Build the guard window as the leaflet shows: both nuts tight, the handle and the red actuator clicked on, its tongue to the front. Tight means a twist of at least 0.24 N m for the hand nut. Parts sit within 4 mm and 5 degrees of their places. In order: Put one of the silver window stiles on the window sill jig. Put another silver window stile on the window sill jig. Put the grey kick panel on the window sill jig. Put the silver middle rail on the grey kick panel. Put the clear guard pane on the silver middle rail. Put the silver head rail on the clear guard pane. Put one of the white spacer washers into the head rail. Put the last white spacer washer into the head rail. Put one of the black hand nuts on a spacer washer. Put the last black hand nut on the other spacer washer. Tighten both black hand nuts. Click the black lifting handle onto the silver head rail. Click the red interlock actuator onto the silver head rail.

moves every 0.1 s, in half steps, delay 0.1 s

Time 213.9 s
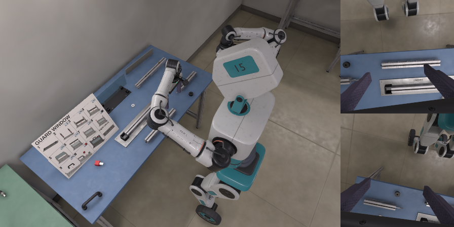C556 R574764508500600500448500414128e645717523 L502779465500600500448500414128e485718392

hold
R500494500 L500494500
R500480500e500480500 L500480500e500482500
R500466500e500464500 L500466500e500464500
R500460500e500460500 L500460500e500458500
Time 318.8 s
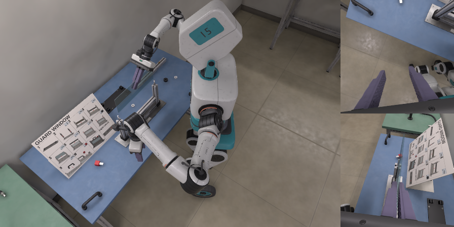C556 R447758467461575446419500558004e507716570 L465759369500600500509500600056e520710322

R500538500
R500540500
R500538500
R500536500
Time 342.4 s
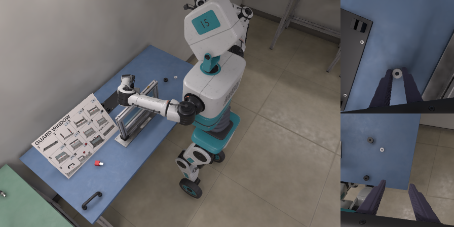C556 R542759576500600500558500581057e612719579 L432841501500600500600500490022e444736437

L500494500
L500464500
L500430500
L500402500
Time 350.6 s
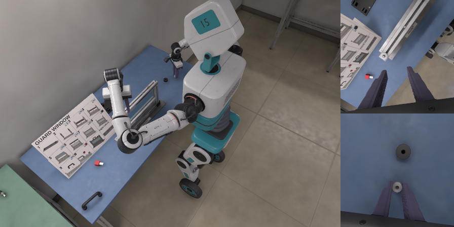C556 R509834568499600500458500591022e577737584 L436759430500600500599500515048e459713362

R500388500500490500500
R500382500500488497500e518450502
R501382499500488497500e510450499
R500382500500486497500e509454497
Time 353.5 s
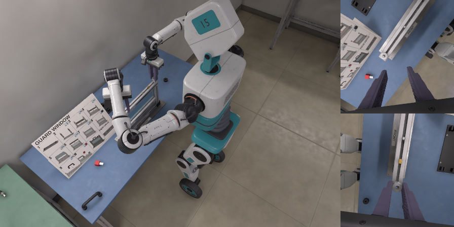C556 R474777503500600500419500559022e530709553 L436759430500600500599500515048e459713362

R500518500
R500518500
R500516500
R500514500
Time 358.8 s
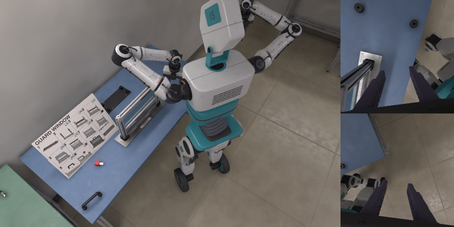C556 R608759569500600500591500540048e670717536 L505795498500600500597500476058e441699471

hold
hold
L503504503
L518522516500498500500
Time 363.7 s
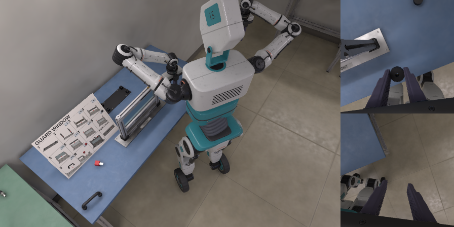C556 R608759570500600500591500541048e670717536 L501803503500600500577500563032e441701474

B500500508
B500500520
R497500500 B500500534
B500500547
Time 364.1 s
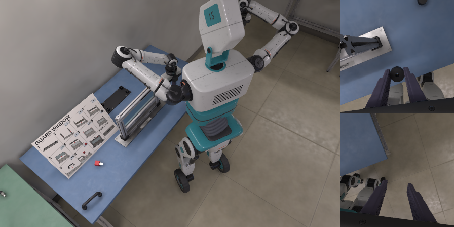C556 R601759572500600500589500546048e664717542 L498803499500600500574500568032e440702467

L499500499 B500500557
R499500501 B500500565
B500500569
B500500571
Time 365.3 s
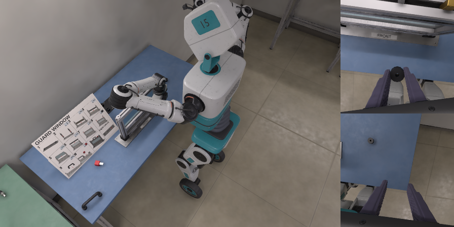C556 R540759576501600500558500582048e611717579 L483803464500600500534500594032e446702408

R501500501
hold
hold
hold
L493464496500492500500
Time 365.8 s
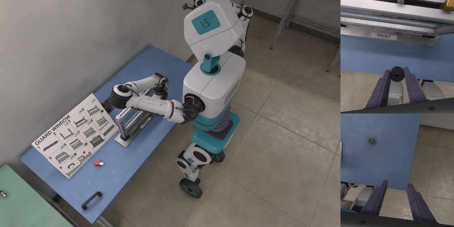C556 R541759576500600500558500581048e611717579 L483803465500600500534500594032e446702409

L484424493500484500500
L475402489500478500500
L465394484499472499500
L446400474497468500500
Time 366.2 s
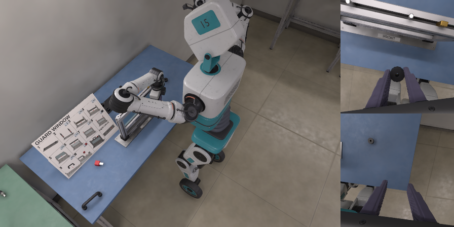C556 R541759576500600500558500582048e611717579 L479786463500600501521499598032e450696394

L427416463497466500500e525496422
L408444455500462500500e520514424
L394472450499462501500e513530434
L389490447499464501500e509536446
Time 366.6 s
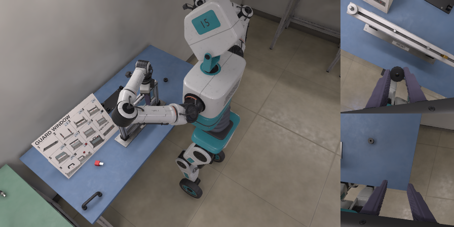C556 R541759576500600500558500581048e611717579 L462770454501600501494499600032e455699377

L387498445499464501500
L387500445497466503500
L391504447497470503500
L410516454499478501500e497534483
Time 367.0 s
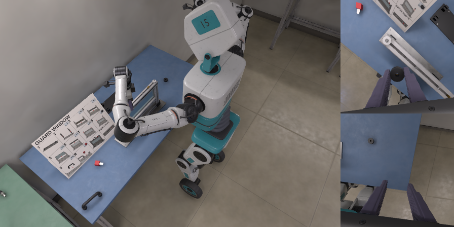C556 R541759576500600500558500582048e611717579 L434770441501600501466499594032e456707369

L431528464499484501500
L461522480
hold
hold
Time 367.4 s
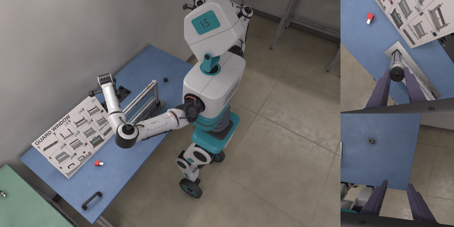C556 R540759576500600500558500582048e611717579 L425774436501600501459500591032e455711367

hold
L500508500
L500514500
L500514500497500500500
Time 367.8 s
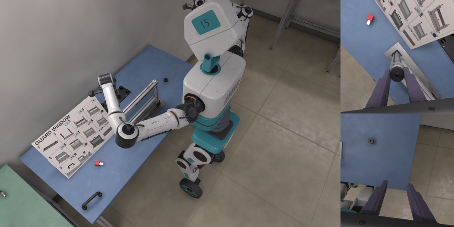C556 R541759576500600500558500581048e611717579 L425775436500600500459500591032e455711367

L500512500
L500512500
L500510500
L500506500
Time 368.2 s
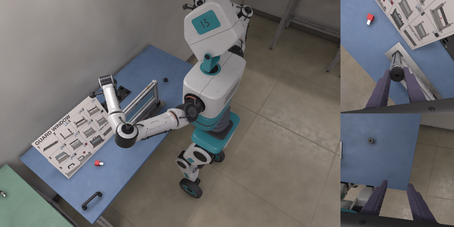C556 R541759576500600500558500582048e611717579 L425778436500600499459501591032e455712368

hold
hold
R477532494500482500510
R455564486500460500500
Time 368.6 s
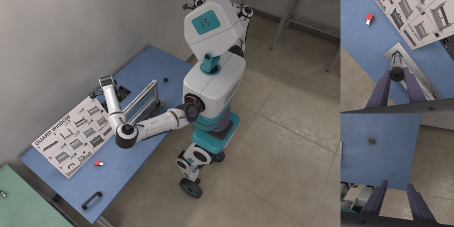C556 R540759576500600500556500583048e610717579 L425778436500600499459500591032e455712368

R442582481500442500500
R437588478500432500500
R438586480500426500500
R439580481500424503500e448506510
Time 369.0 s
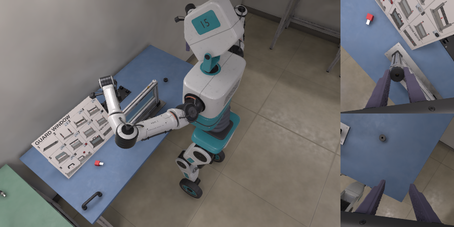C556 R527778572501600500514500599058e598719582 L425778436500600499459500591032e455712368

R444576483500426503500e448506507
R446576483500426503500
R445576484499426501500
R445574484499426501500
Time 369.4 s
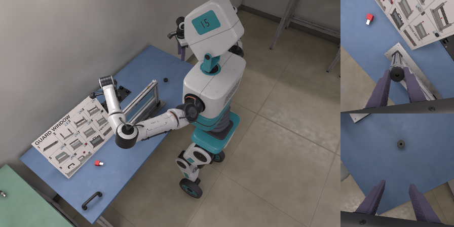C556 R515795568501600500457501590058e585722584 L425778436500600499459500591032e455712368

R445574481500426503500
R442578481500426503500
R439584481501426501500e425528490
R436588481501428501500
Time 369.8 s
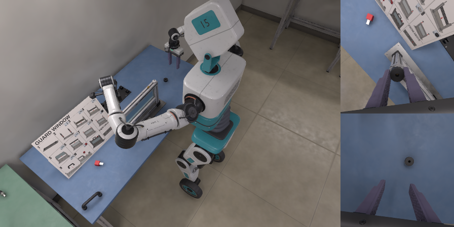C556 R500815563501600500411501546058e569728583 L425778436500600499459501591032e455712368

R439584481500436503500
R446574483500450503500
R468544490501472501500
hold
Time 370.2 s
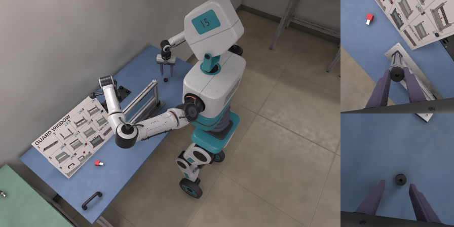C556 R490830559501600500401501511058e556736578 L425778436500600499459501591032e455712368

R499500501
hold
R499502501
R500520500
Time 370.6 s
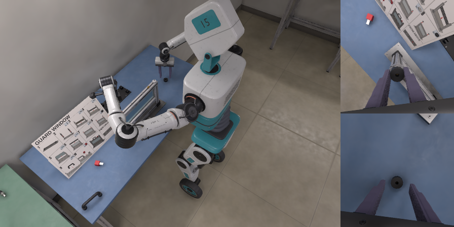C556 R489831559500600500400500510058e556736578 L425778436500600499459500591032e455712368

R500540500499502501500
R501546501
R500538500
R500522500
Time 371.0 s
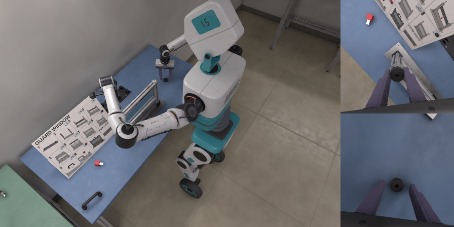C556 R489840559500600500401500511058e556741578 L425778436500600499459501591032e455712368

hold
hold
hold
R499500501500500500460
R499500501500500500460
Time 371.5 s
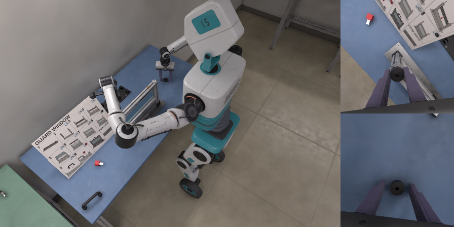C556 R489841560500600500401500511058e555741577 L425778436500600499459500591032e455712368

R499500499500500500460
hold
R500500500500500500460
R500500500500500500465
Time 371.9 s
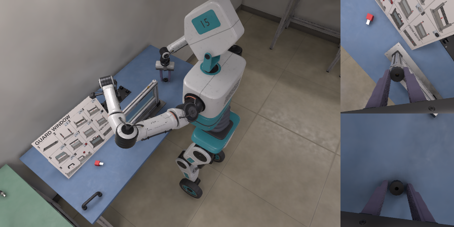C556 R489841559500600500401500511033e555741577 L425778436500600499459500591032e455712368

hold
hold
R500482500500498500500
R500452500500496500500
R500420500500490500500
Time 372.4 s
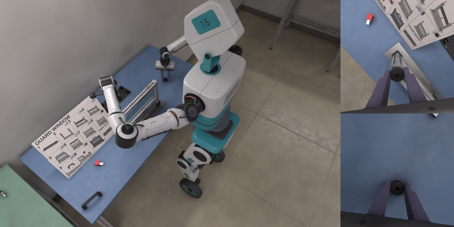C556 R489836559499600500400499509033e556739578 L425778436500600499459501591032e455712368

R500396500499482499500e514444509 Le500500503
R500386500500476497500
R500382500500472497500
R500382500500470500500
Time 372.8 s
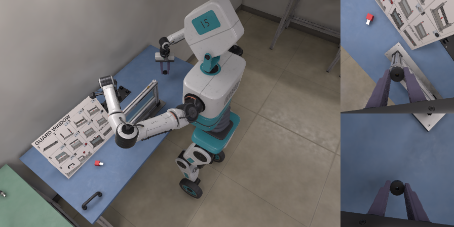C556 R489814559499600500400499495033e560727580 L425778436500600499459501591032e455712368

R500382500500468500500
R499384496500466497500
R497384489500464497500e496446487
R490394470501464499500
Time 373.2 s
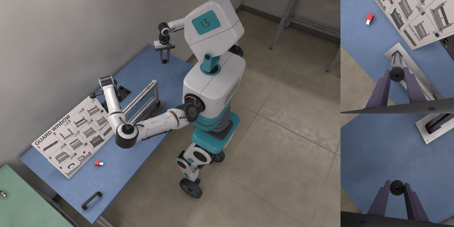C556 R489788559500600500405500469033e562716578 L425778436500600499459501591032e455712368

R483412440500464500500
R475440415499464499500
R470468398499466499500
R467488389500468500500
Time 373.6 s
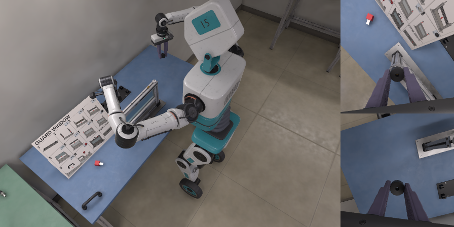C556 R485771544500600500417500444033e552709572 L425778436500600499459500591032e455712368

R467496387500468500500e434486453
R467500387500470500500e434486447
R467500387499472501500e435492443
R472508398499478501500
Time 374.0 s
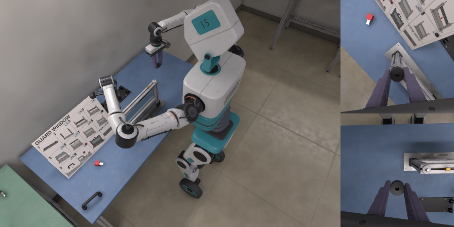C556 R478770519501600501433501426033e537706560 L425778436500600499459501591032e455712368

R478524421499484501500
R485524450499490501500
R494512480
hold
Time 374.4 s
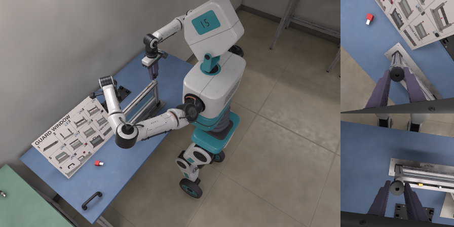C556 R474773503500600500442500419033e530708553 L425778436500600499459500591032e455712368

hold
R500500500
R500502500
R500508500
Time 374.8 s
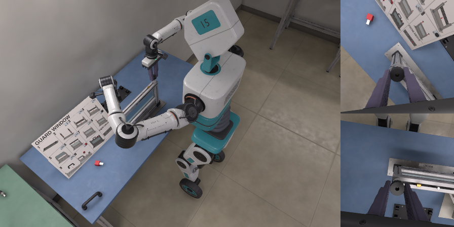C556 R474774503500600500441500419033e530708553 L425778436500600499459500591032e455712368

R500514500
R501516499
R501514499
R500512500
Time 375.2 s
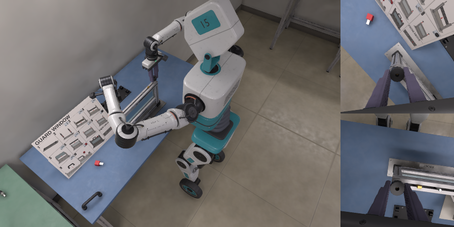C556 R474777503500600500442500419033e530709554 L425778436500600499459500591032e455712368

R499510501
hold
R501502501
hold
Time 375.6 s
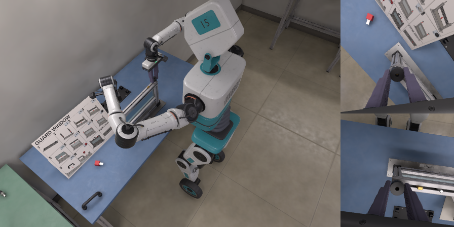C556 R474778503500600500442500419033e530710554 L425778436500600499459500591032e455712368

hold
R499502501501544499500 L500500500500542500500
R499502501501586499500 L500502500500584500500
R500502500500600500500e504478493 L500502500500598500500
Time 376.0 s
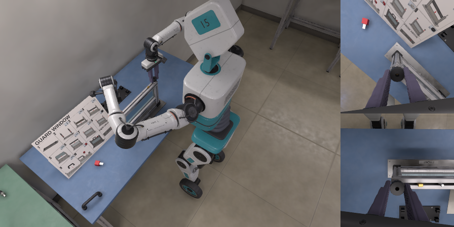C556 R474778503500600500419500442033e530709554 L425778436500600500490500600032e455713367

R501502501500600500500 L499502501500598500500
R500502500501600499500 L499502501500600500500
R500502500501602499500 L500500500500600500500e500500500
R501502501500602500500 L500502500500598500500
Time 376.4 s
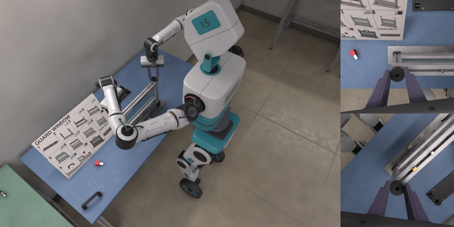C556 R474778503500600500401500516033e531704552 L425778436500600499562500578032e454714367

R501502501500596500500e506478492 L500502500500594500500
R500502500499572499500 L497500500500572500500
R500502500499546499500 L497500500500546500500
R500502500500534500500 L500500500500534500500
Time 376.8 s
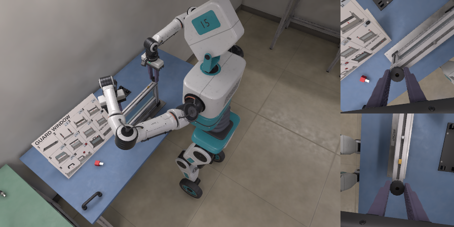C556 R474778503500600500425500566033e532700550 L425778436500600499594500534032e454715367

R500502500500532500500 L500500500500532500500
R500502500499532499500 L500500500500532500500
R500502500499538499500 L499500501500538500500
R501502499500562500500 L499500501500562500500e500498500
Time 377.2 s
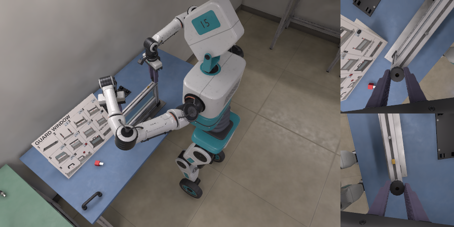C556 R474778504500600500446500584033e532699550 L425778436500600500600500508032e454715367

R501502499500588500500 L500502500500586500500
R500502500500598500500e506474483 L500500500501596501500
R500502500499600499500 L500500500501598501500
R500502500500600500500 L499500501500600500500e500498500
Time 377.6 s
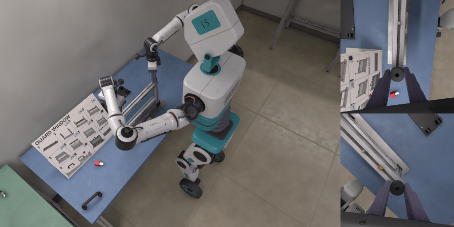C556 R474778504500600500515500599033e533694546 L425778436500600500581500441032e454716367

R500502500500600500500 L499500501500600500500
R500502500500600500500 L500500500501598501500
R500502500500600500500e507472473 L500500500501598501500
R500502500500600500500 L499500501501600501500
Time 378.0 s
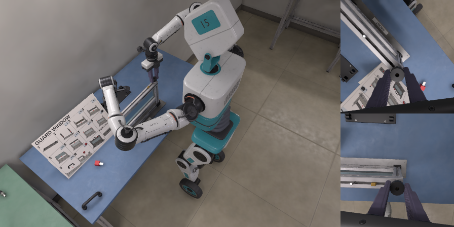C556 R474778503501600500585499552033e534688541 L425778436500600499508499400032e454717367

R500502500500600500500 L499500501501600501500e501498499
R500502500500602500500 L499500501501600501500
R500502500501602501500 L500500503501600501500
R500502500501600501500 L499500501501598501500
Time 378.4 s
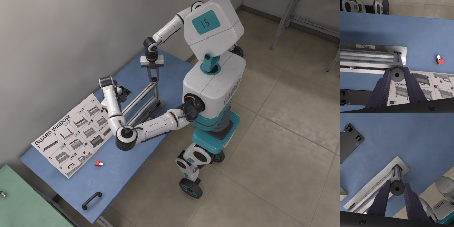C556 R474778503500600500599500486033e536682535 L425778436500600499444499417032e453717367

R500502500500592500500 L499500501501592501500
R499502501500556500500 L500500500501556501500
R499502501501518501500 L500500500501518501500
hold
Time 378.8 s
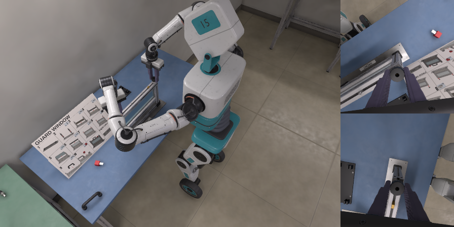C556 R474778503500600500583500444033e536679530 L425778436500600500414499449032e453718367

hold
hold
hold
R499502501500500500510 L499500501500502500510
R499502501500500500508 L499500501500502500509
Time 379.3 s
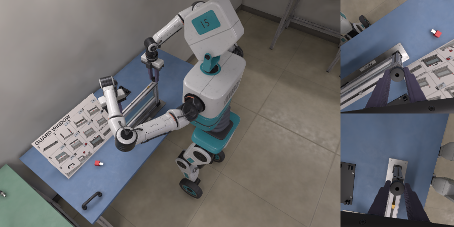C556 R474778504501600499583499444033e536679530 L425778436500600499413499450032e453718367

hold
R500502500501498501500
hold
hold
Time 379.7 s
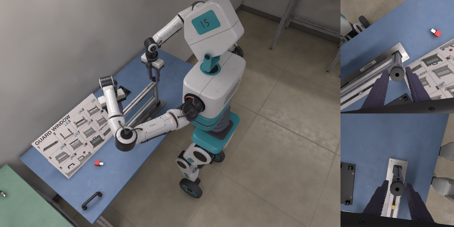C556 R474778504500600500583500444041e536679530 L425778436500600500413499450041e453718367

R499498499500478500500 L500502500500476500500e501492501
R500500500500438500500 L500502500500434500500
R500500500500412500500 L500500500501408499500
R500500500500406500500 L501500501501400499500
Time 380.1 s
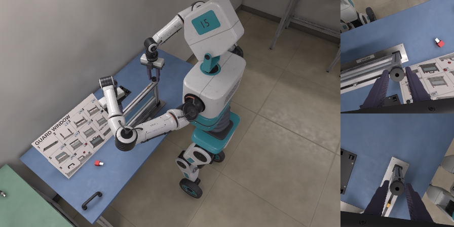C556 R474778503500600500598500482041e536682535 L425778436500600500442500419041e453718367

R500500500500406500500 L500500500500398500500e501492501
R500500500500406500500 L500500500500400500500
R500500500500406500500 L500500500500400500500
R500500500500406500500 L500500500500400500500
